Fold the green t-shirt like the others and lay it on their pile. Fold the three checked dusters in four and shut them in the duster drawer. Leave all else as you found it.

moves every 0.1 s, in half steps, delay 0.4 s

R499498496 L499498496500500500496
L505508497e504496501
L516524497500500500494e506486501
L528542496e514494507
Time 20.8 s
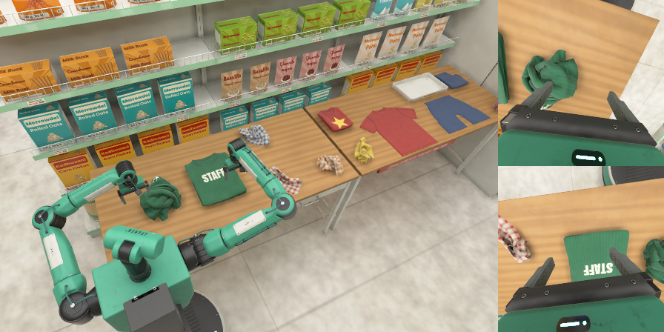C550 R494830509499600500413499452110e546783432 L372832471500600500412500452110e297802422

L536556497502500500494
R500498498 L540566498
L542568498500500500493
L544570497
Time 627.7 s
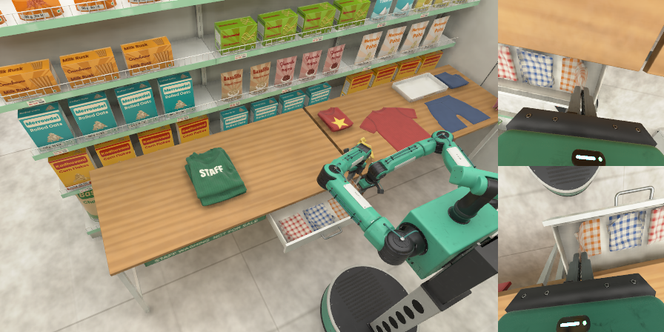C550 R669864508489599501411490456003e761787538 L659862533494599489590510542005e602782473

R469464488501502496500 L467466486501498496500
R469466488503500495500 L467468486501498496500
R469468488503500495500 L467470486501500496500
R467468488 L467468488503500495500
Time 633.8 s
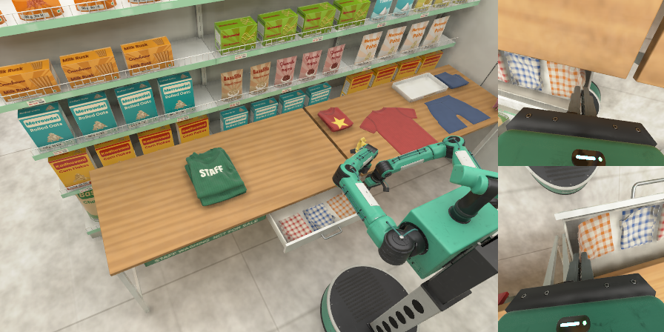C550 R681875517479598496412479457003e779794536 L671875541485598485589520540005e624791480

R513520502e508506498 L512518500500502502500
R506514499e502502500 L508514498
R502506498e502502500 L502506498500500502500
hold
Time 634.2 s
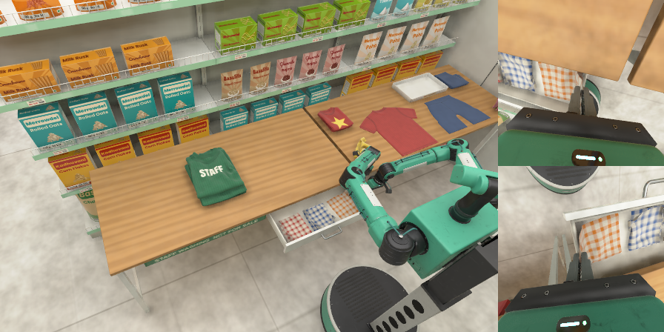C550 R687882519476597495413476457003e786797534 L677881543482597483589523540005e633796482

hold
hold
hold
hold
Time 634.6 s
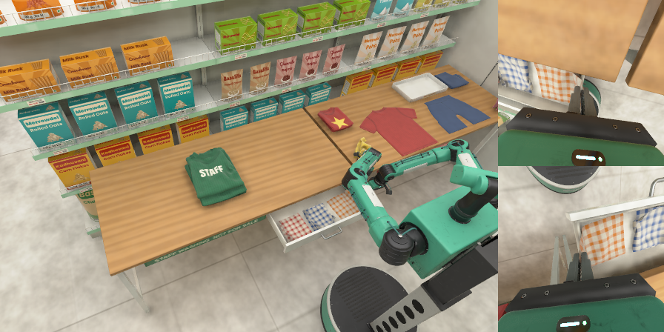C550 R688886520476597495413476457003e787798534 L679885544481597483589524540005e637798482

R498498498
L497496496
R497498496
R497498496500500502500
L499498496
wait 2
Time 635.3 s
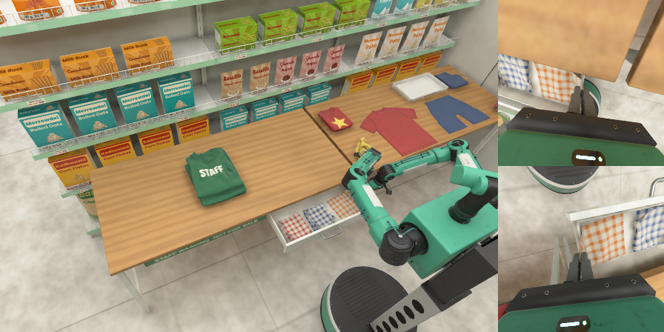C550 R688886520476597495413476457003e787798534 L679885544481597483589524540005e637799482

hold
R495498493501498494500 L493498493503498495500
R487496488504498489500 L485496489506496489500
R480496484507498484500 L474496483507496484500e434492489
R478498480508498480500 L469498478508494480500e423492483
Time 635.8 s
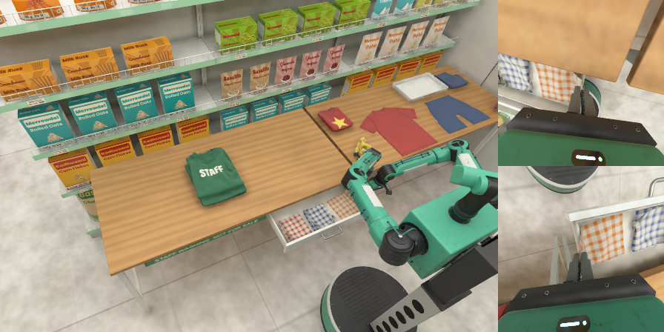C550 R688886520475597495413475457003e787798534 L678885544481597483589524540005e637799482

R476500480510496478500 L467498478508494478500
R473500479510496478500 L467500478508494480500
R473506477508498480500 L469506478508494480500
R471508479508498480500 L469510478508494480500
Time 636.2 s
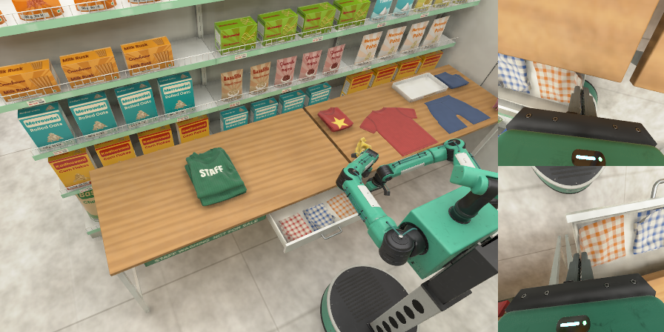C550 R686886518482598497412482455003e781798535 L676885542488598487589517542005e627797480

R472512481509498482500e418502496 L471514477509496482500
R472514483509498482500 L471516479507496482500
R474516483507496482500 L471516477507494482500
R476516480507496484500 L471516477505494485500
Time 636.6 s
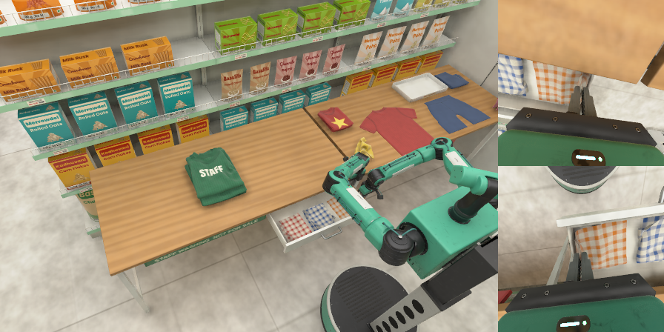C550 R681886514496600502412497453003e764798537 L669885538501600492589503546005e610797474

R475518478505496487500 L471518479505494487500
R478520480505496487500 L474520481505494487500e465518468
R478522484505496487500 L474522481505496487500
R479522486505496487500 L474524481504496487500
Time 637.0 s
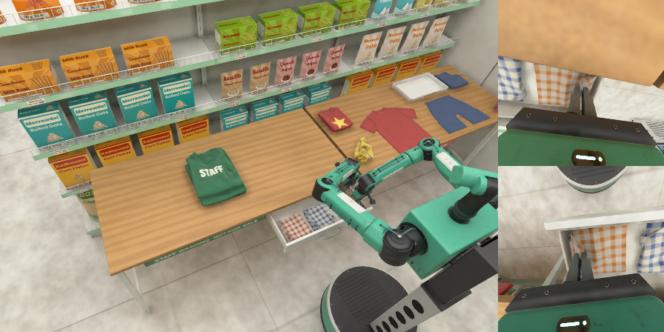C550 R674890510511599508414514451003e748799535 L662889533517599498586486549005e597802466

R479524486505496487500 L476526480504494487500
R479528486504498487500 L476526482504494487500
R478530484504498489500 L476526482504496489500
R479528486504498491500 L477526486504498491500
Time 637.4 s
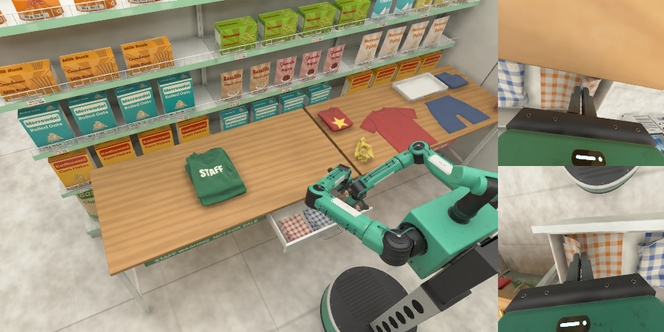C550 R669895507521597513417525450003e735802532 L656893529526596503582476552005e589805459

R481526487505498493500 L481526487505498493500
R486524491503498493500 L485522489503498493500
R492518491503498495500e474510483 L490518492503498493500
R495512493e481504487 L495512495
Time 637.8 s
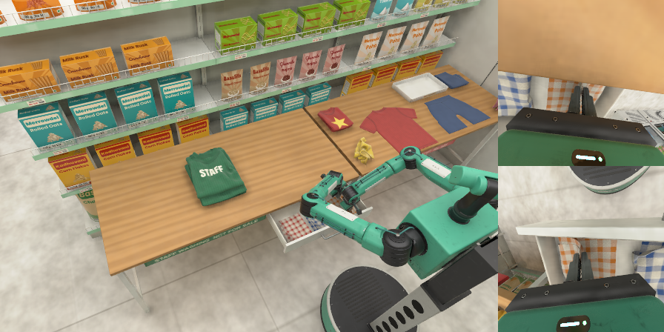C550 R665900504529594515420533449003e724807526 L651899526534594506578468554005e583811451

L499506496
hold
hold
R502498500500500498500 L502498500
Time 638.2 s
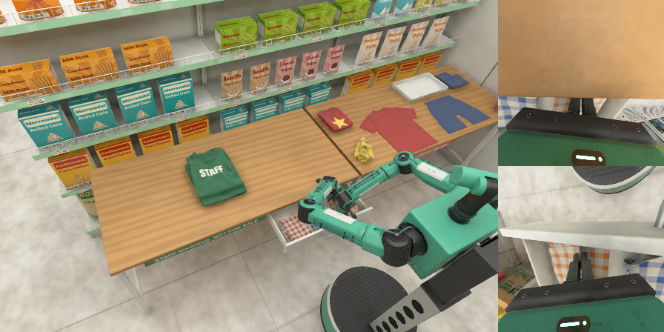C550 R661906502535592519423539449003e717811522 L647905524540591509575462554005e581815446

R502498500
hold
hold
hold
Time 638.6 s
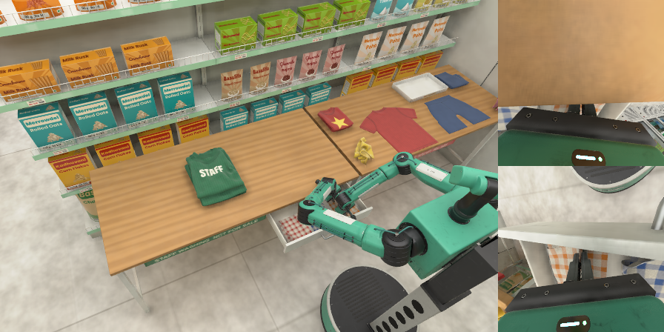C550 R660907501534592519423539449003e716811521 L646906523540591509575462554005e581816446

R504498501 L504498499
L504498501
hold
hold
hold
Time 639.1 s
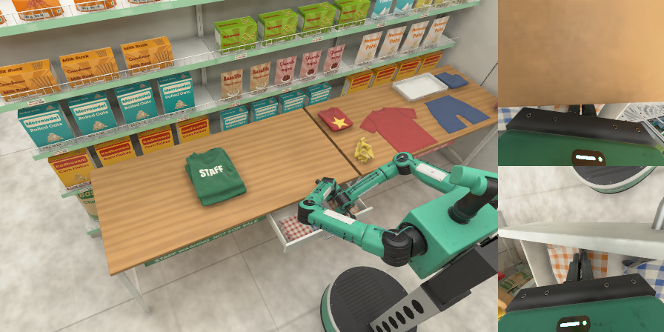C550 R660907501535592519424540449003e716811521 L646906523540591509575462554005e581816446

L502498498
R500500498500500502514 L500498498500498500514
R497500496502500502508 L497498496500498500508
R497498496 L497498496500500500509
R497496496498500502500 L495498497
R495498497497500505504 L493500497499500504500
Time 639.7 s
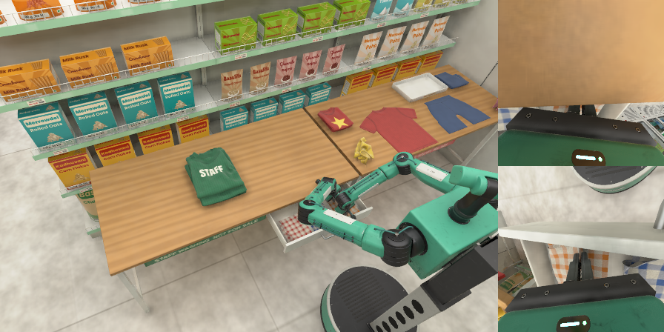C550 R660907502535592519424540449003e716811521 L647906524540591509575462554005e581816446

R493500495497500507500 L491500496497500507500
R488500492497500507500 L489500494496500509500
R486500491496500509500 L486502491496500509500e504486511
R484502491495500513500 L486502491494502511504e505484515
